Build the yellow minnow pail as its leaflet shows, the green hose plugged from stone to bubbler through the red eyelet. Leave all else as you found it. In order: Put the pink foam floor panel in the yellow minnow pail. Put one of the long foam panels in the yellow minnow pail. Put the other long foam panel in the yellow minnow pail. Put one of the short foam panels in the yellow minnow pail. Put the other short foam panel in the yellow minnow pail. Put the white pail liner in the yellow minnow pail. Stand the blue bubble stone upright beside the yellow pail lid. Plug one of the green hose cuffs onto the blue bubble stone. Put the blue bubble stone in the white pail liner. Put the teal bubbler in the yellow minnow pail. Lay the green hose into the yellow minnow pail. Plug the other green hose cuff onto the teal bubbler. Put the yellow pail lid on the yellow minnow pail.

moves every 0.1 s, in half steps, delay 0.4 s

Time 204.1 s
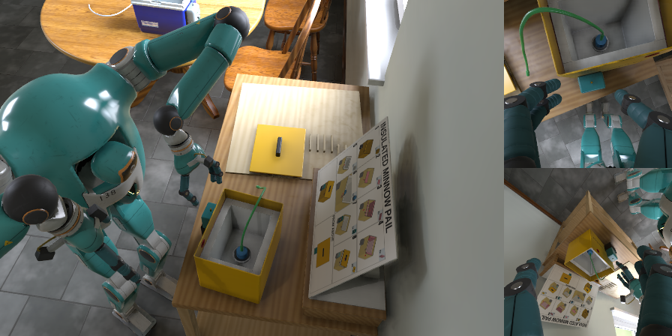C550 R437680348525595519439500580126t500425646i512574647m488574647e363665315 L470728420529594482441503419073t500546645i512455647m488455647e488648492

L534494528508538506500
L535494529508538506500
L535496529508538506500
L535496529508536503500e492508534
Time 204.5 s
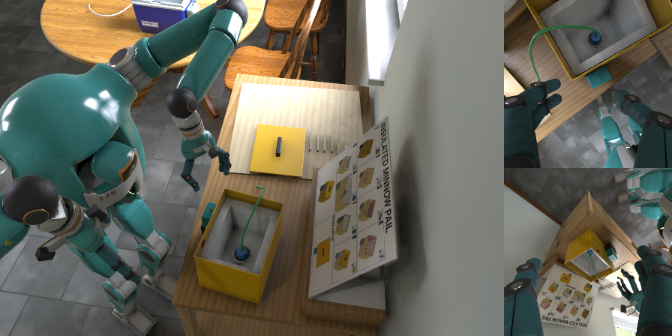C550 R437681348525595519439500580126t500425646i512574647m488574647e363665315 L475721425521596481421505439073t500546645i512455647m488455647e487649505

L535494529508536503500
L535492527509538504500
L533496525508536506500
L532496524506534505500
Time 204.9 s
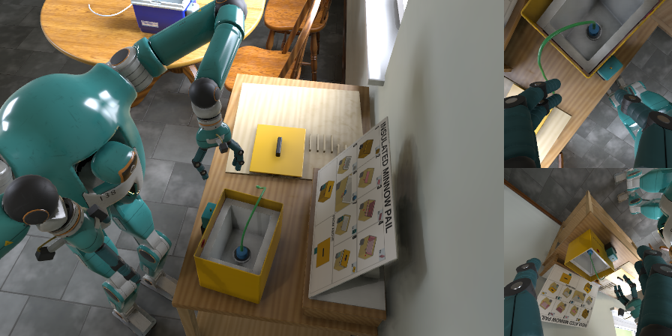C550 R437680348525595519439500580126t500425646i512574647m488574647e363665315 L481720430512597481408504460073t500546645i512455647m488455647e486653515

L524496521505526504500
L516496515504518501500
L508498506503510500500
hold
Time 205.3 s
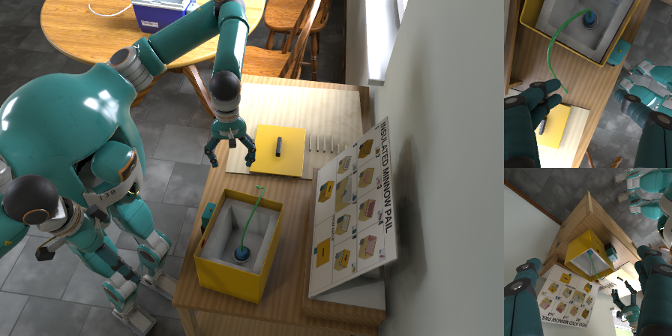C550 R437681348525595519439500580126t500425646i512574647m488574647e363665315 L489719437503599485401501490073t500546645i512455647m488455647e485654520

L500500500
hold
hold
Le504510501
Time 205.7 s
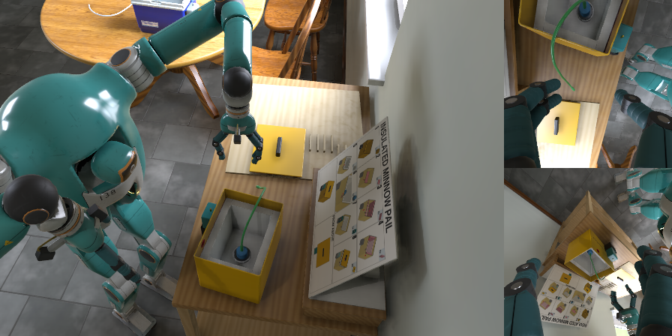C550 R437680348525595519439500580126t500425646i512574647m488574647e363665315 L493718441499599488400500505073t500546645i512455647m488455647e485656522

Le512526501
Le514536501
Le513538500
Le511538498
Le512540497
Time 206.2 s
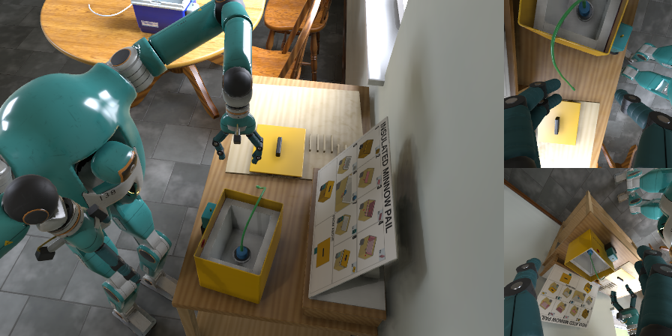C550 R437680348525595519439500580126t500425646i512574647m488574647e363665315 L493718441499599488400500505073t500546645i512455647m488455647e485656522

Le514542495
Le512544494
Le513544492
Le512546491
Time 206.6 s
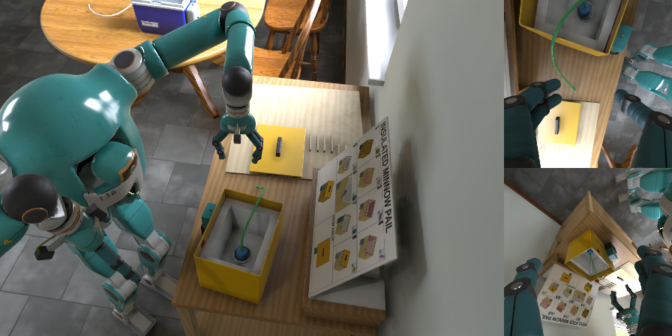C550 R437680348525595519439500580126t500425646i512574647m488574647e363665315 L493717441500599488400500505073t500546645i512455647m488455647e488664522

Le512552487
Le511548486
Le512554481
Le510558477
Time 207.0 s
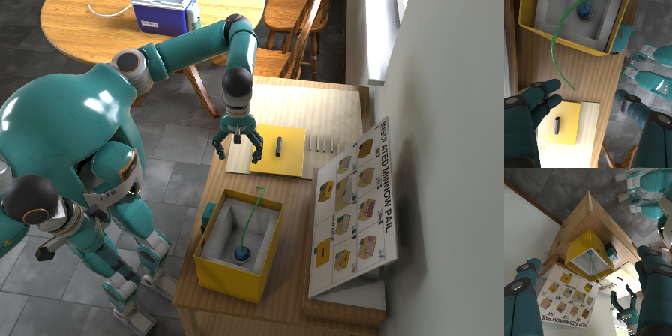C550 R437680348525595519439500580126t500425646i512574647m488574647e363665315 L493717441500599488400500505073t500546645i512455647m488455647e491673521

L502500501498498499500t500493500i500507500m500507500e502550487
L503510510494496498500t500487500i500512500m500512500e494540511
L504522518485494496500i500512500m500512500e486532542
L508530529479490494500t500488500i500512500m500512500e470524575
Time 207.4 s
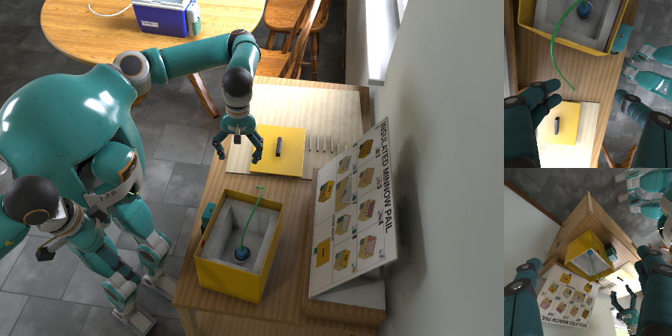C550 R437681348525595519439500580126t500425646i512574647m488574647e364665315 L493718441499599488400500505073t500546645i512455647m488455647e494685518

L509536537473486492500t500499500i500501500m500501500
L510538540469486491500t500492499i500507499m500507499
L508544539470486493500t500495500i500505500m500505500
L509538534473486492500t500496500i500505500m500505500
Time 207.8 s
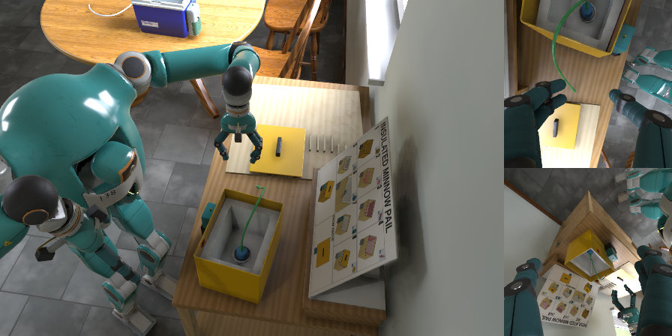C550 R437681348525595519439500580126t500425646i512574647m488574647e363665315 L493720442501598482400501502054t500536645i512464647m488464647e492694521

L509536532476488492500i500501500m500501500
L507536530476488492500t500490497i500508498m500508498e431516568
L505536529475488493500t500499500i500501500m500501500e431542558
L507536533473488492500t500492498i500506499m500506499e425562553
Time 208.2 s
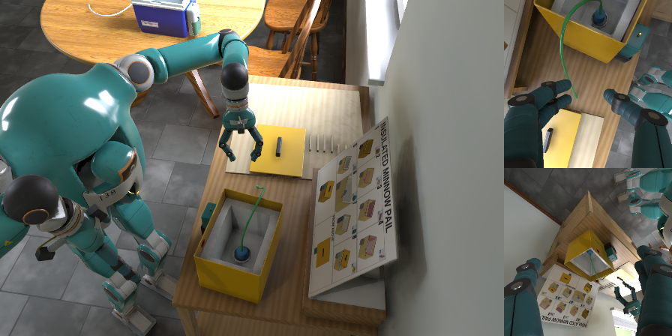C550 R437681348525595519439500580126t500425646i512574647m488574647e363665315 L496728450510592463401507490040t500528645i512471646m488471646e480696543

L509544537472486494500t500504502i500498501m500498501e413580549
L511542538472486491500
L510540533472486491500
L511548521478488493500
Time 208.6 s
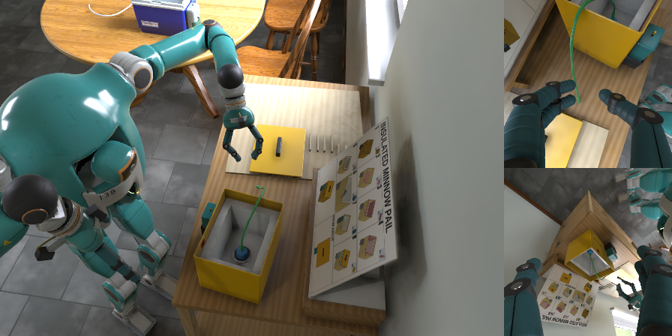C550 R437680348525595519439500580126t500425646i512574647m488574647e363664315 L497735456519583447402510480028t500522644i512477645m488477645e465699557

L514540501486492495500
L515536484492494497500
L515532474
L511524476
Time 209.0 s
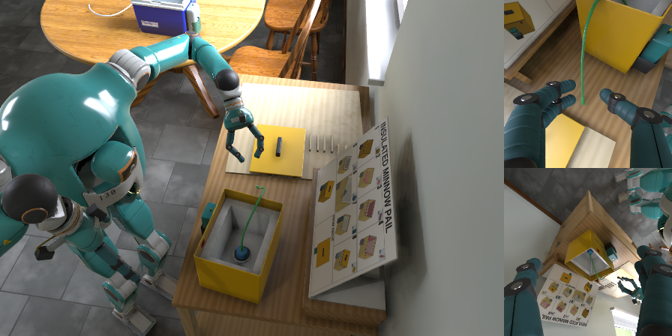C550 R437680348525595519439500580126t500425646i512574647m488574647e363665315 L500744463529569434406510468033t500525645i512475646m488475646e446717566

hold
L502502497
L500500500
hold
